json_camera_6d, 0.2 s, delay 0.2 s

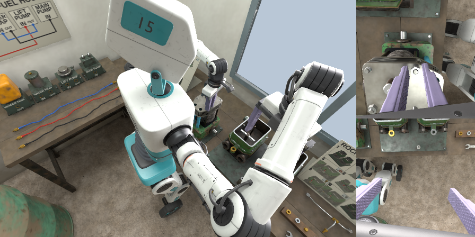R 267 79 561, -1 58 81, 49 71 -51, 128. L 165 -64 967, -1 59 81, -66 61 -45, 25. Base. Camera 1036, 1 -58 -81
{"right": {"position": [0.267, 0.079, 0.561], "rotation": [0.871, -0.396, 0.291, 0.491, 0.709, -0.506], "gripper": 0.128}, "left": {"position": [0.165, -0.064, 0.967], "rotation": [0.752, 0.538, -0.380, -0.659, 0.606, -0.445], "gripper": 0.025}, "base": [0.000, 0.000, 0.000]}

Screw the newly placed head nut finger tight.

{"right": {"position": [0.267, 0.079, 0.561], "rotation": [0.871, -0.396, 0.291, 0.491, 0.709, -0.506], "gripper": 0.128}, "left": {"position": [0.165, -0.064, 0.967], "rotation": [0.995, 0.088, -0.055, -0.104, 0.805, -0.585], "gripper": 0.025}, "base": [0.000, 0.000, 0.000]}
